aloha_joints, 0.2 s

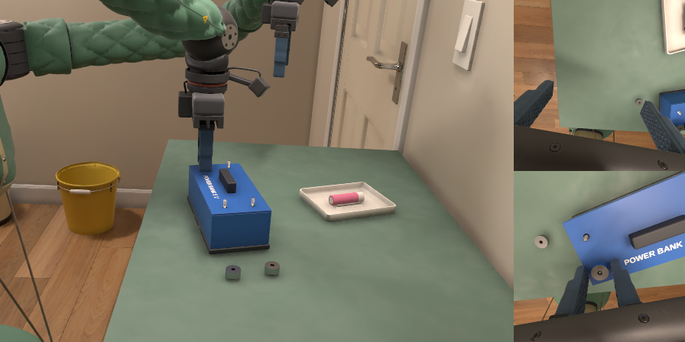R joints -39 146 45 119 123 -64 45, 650 -139 83, 0 0 -100, 26 -97 0, 30. L joints 94 32 -66 98 -83 115 -111, 751 96 207, 0 0 -100, 0 -100 0, 110. Torso joints 455. Camera 811 -984 416, -8 92 -38, 99 11 7
[1.642, 0.560, -1.148, 1.719, -1.441, 2.014, -1.942, 1.00, -0.682, 2.554, 0.778, 2.071, 2.147, -1.110, 0.791, 0.27, 0.455]

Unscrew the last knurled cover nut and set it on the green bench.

[1.642, 0.560, -1.147, 1.719, -1.440, 2.014, -1.941, 1.00, -0.679, 2.557, 0.775, 2.070, 2.151, -1.108, 1.255, 0.27, 0.455]
